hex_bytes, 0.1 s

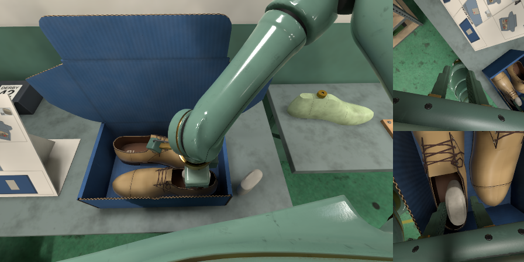R -3 450 162, -2 100 6, -5 -6 100, 43. L -483 189 16, -4 99 16, 76 -8 65, 30. Base. Head -12 57. Camera 545, 0 84 54, 100 0 0

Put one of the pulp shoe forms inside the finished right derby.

7F181374B800800800953800800800800800800B9E800800800800800
